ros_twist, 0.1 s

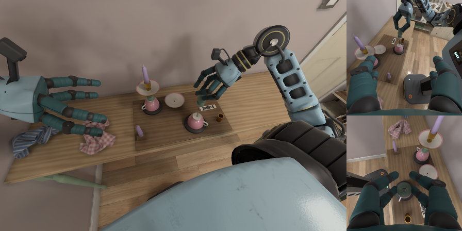R 362 -277 242, 27 59 -76, 91 -42 0, 20, tips 19 -18 131, 19 18 131, -19 21 132, -19 -21 132. L 356 38 349, -10 -82 -56, -99 3 13, 112, tips 19 66 131, 19 -66 131, -19 -66 131, -19 66 131. Camera 116 -34 569, 50 -26 -83, -46 -89 0

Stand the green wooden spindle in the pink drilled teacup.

right_twist: {linear: {x: -0.008, y: 0.004, z: -0.053}, angular: {x: 0.00, y: 0.00, z: 0.00}}
right_gripper: {position: 0.020}
right_thumb: {thumb_x: 0.000, thumb_y: 0.000, thumb_z: 0.000}
right_index: {index_x: 0.000, index_y: 0.000, index_z: 0.000}
right_middle: {middle_x: 0.000, middle_y: 0.000, middle_z: 0.000}
right_ring: {ring_x: 0.000, ring_y: 0.011, ring_z: -0.010}
left_twist: {linear: {x: 0.000, y: 0.000, z: 0.000}, angular: {x: 0.00, y: 0.00, z: 0.00}}
left_gripper: {position: 0.112}
left_thumb: {thumb_x: 0.000, thumb_y: 0.000, thumb_z: 0.000}
left_index: {index_x: 0.000, index_y: 0.000, index_z: 0.000}
left_middle: {middle_x: 0.000, middle_y: 0.000, middle_z: 0.000}
left_ring: {ring_x: 0.000, ring_y: 0.000, ring_z: 0.000}
